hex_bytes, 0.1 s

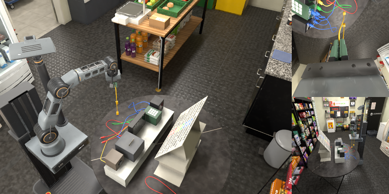R -196 1095 1186, 6 100 7, -98 8 -20, 3. Base. Camera 1535, 1 72 70, 100 -1 0

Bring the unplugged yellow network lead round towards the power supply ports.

78E79288580D7FC7BAFFF800800800
